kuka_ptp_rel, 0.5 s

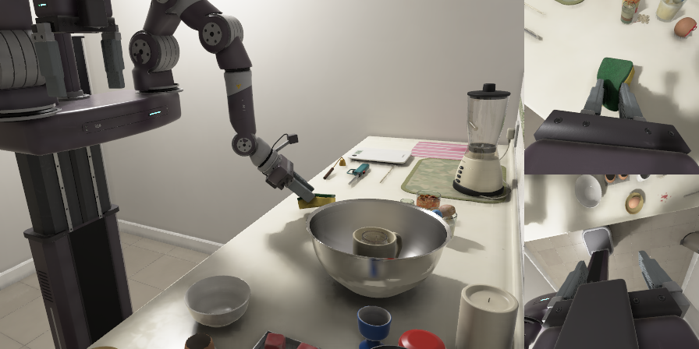R joints 12 2 1 124 0 54 -12, 340 -246 412, 0 0 -100, 0 -100 0, 94. L joints 6 31 86 60 -154 46 -10, 453 299 65, 63 38 -68, 43 -90 -11, 30. Torso joints 930. Camera 875 -653 457, -49 82 -31, 87 50 -5

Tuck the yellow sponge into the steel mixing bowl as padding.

L: PTP_REL {A1 -0.79, A2 -4.26, A3 -0.17, A4 3.28, A5 1.39, A6 -1.11, A7 -0.85}
L: GRIP(26.6)
